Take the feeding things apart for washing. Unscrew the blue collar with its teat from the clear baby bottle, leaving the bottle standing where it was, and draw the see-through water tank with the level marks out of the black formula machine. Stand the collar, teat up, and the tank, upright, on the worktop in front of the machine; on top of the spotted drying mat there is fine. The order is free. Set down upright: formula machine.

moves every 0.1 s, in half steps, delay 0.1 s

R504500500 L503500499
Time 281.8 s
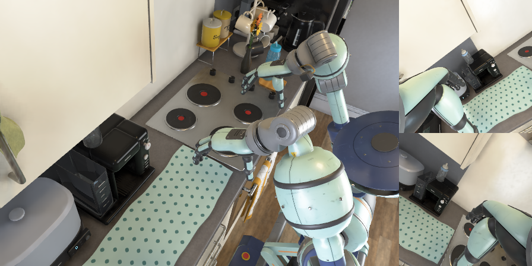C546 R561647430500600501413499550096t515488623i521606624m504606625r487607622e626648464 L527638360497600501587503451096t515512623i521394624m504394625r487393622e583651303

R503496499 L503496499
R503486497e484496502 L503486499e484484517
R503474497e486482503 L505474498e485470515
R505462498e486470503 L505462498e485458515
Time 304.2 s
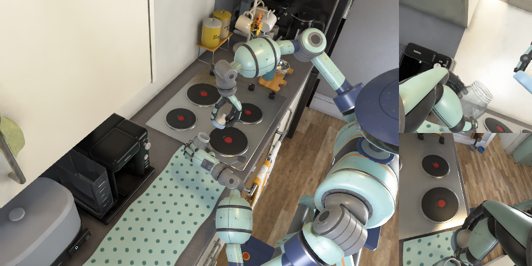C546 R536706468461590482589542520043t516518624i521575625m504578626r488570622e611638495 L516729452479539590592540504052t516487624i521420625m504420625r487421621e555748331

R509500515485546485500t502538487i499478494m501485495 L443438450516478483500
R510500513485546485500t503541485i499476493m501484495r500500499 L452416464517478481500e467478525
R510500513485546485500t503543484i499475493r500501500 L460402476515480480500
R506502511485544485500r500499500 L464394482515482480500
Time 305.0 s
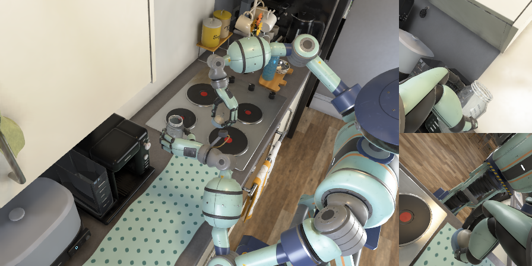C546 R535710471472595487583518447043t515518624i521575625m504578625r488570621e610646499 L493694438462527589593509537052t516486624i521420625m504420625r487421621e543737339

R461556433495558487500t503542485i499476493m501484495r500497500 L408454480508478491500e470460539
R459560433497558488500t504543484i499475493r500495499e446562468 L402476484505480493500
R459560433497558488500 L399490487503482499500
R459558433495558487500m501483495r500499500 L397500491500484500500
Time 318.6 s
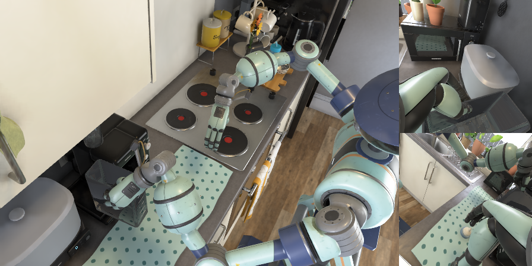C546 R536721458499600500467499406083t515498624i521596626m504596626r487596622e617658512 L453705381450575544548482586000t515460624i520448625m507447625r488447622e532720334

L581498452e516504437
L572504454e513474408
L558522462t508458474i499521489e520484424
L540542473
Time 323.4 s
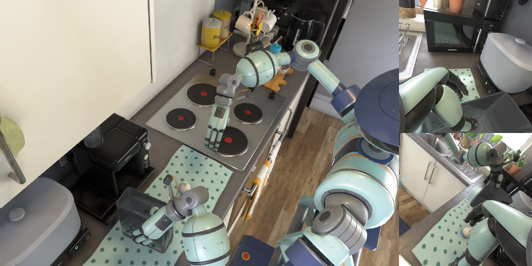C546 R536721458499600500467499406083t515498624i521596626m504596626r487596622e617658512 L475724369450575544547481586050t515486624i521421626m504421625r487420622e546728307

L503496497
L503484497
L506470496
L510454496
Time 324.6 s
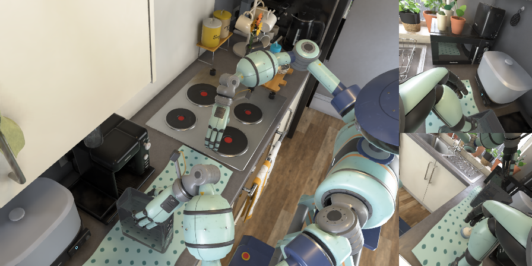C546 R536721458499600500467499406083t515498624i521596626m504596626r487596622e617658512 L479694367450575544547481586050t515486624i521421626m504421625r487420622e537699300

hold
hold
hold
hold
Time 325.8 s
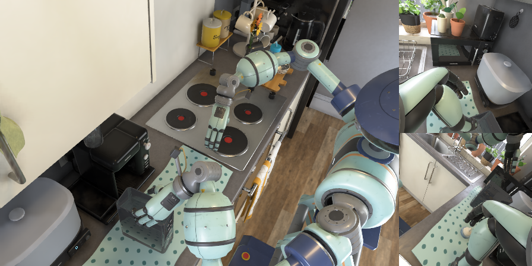C546 R536721458499600500467499406083t515498624i521596626m504596626r487596622e617658512 L479691366450575544548481586050t515486624i521421626m504421625r487420622e537696300

hold
hold
hold
hold
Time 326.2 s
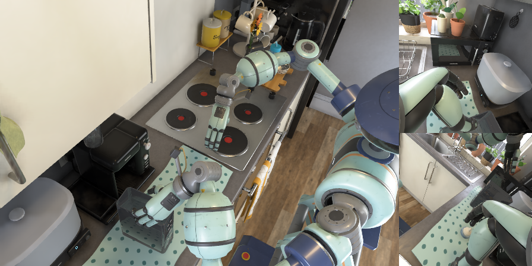C546 R536721458499600500467499406083t515498624i521596626m504596626r487596622e617658512 L479691366450575544548481586050t515486624i521421626m504421625r487420622e537696300

done
